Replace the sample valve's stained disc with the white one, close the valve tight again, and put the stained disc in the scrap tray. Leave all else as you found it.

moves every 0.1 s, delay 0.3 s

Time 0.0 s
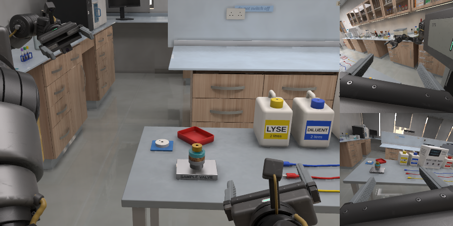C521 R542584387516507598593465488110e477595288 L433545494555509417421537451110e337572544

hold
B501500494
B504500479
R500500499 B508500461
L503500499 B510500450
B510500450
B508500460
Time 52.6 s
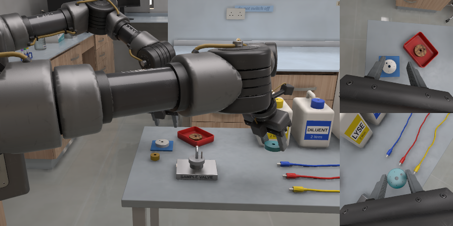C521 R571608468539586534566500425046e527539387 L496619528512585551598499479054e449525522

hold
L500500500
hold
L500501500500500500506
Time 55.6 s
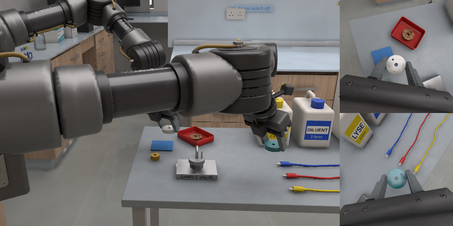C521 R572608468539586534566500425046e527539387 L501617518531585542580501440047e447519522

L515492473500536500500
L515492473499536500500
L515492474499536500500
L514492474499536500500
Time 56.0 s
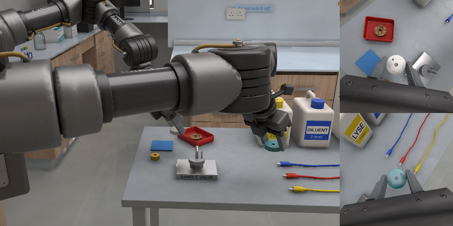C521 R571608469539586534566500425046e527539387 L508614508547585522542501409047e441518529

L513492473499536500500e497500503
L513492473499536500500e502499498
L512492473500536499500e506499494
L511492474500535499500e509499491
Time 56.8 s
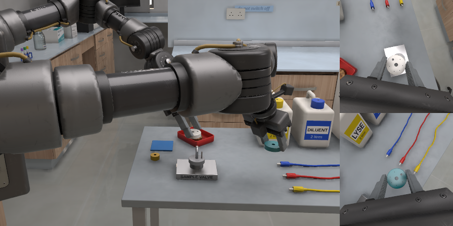C521 R571608468539586534566500425046e527539387 L518608488546585475452500412047e438518531

L501512499
hold
hold
L499499500500499500500
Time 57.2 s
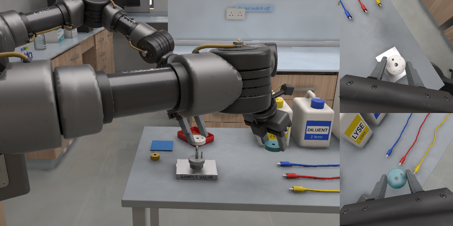C521 R572608468539586534566500425046e527539387 L521611481536585462427500431047e443521527

hold
hold
hold
hold
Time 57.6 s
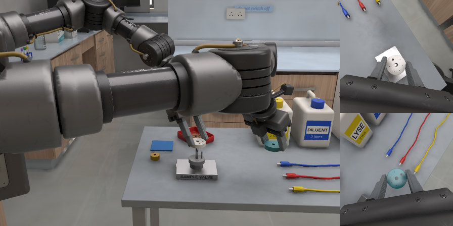C521 R571608469539586534566500425046e527539387 L521613481536585462427500432047e443523527

L499500500
L499503500
L500505500
L500506500
L500505500
L499506499
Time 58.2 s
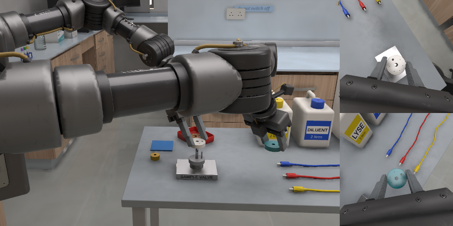C521 R571608468539586534566500425046e527539387 L521613481536585462427500431047e443523527

L499505499
L499506499
L500505500
L500506500
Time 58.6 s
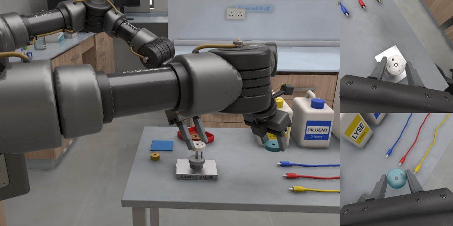C521 R572608469539586534566500425046e527539387 L521615482536585462427500431047e444525527

L500505500
L500505500
L500505500
L499506500e499510503
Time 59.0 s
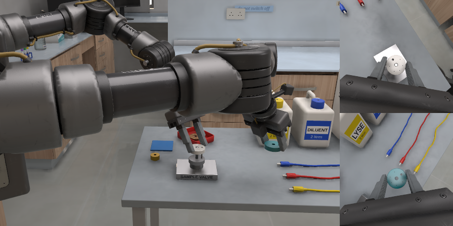C521 R571608469539586534566500425046e527539387 L521618481536585462427500431047e444526527

L499506500e498511504
L500505500
L500505500
L500505499
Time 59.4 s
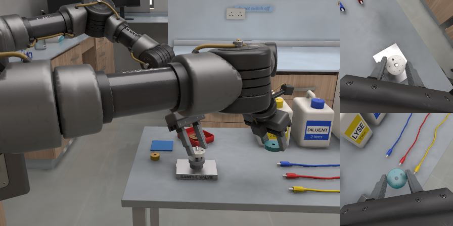C521 R571608468539586534566500425046e527539387 L521620481536585462427500431047e444529528

L500505500
L500503500
hold
hold
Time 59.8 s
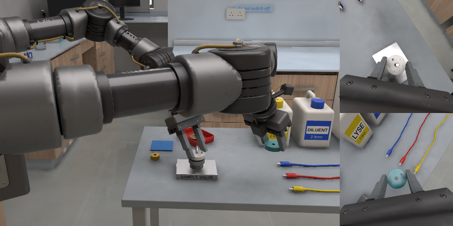C521 R571608469539586534566500425046e527539387 L521623481536585462427500431047e444532528

L499500499500500500514
L499500499500500500511
hold
hold
L500499500
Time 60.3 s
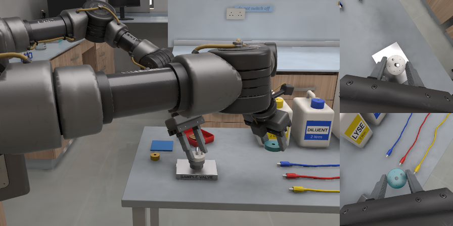C521 R571608469539586534566500425046e527539387 L521624481536585462427500431047e445532528

L500493500
L500486500
L500476500
L499470501499499501500
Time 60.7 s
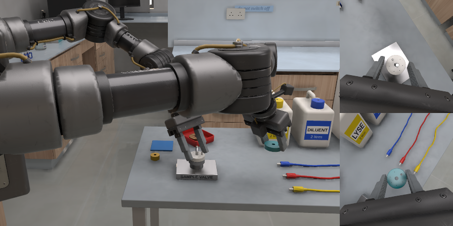C521 R571608469539586534566500425046e527539387 L521624481536585462427500431058e445532528

L495471503498491505500
L491478505496483510500
L488487507495475514500
L487496508494471516500
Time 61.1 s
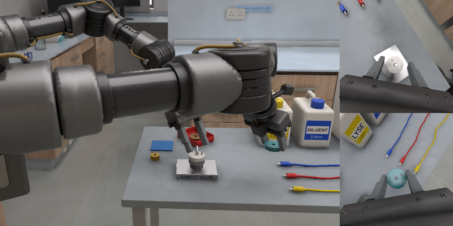C521 R572608469539586534566500425046e527539387 L521615481536585462428500431058e443527529

L486502510494469517500
L485505510494468517500
L485505509495467516500
L485505509496467515500e499499501
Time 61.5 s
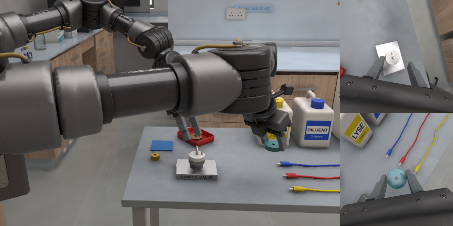C521 R571608468539586534566500425046e527539387 L516609484532589467454484413058e441523530

L485504509497467514500
L485504510497466514500
L485505509497466514500
L485505510498466513500
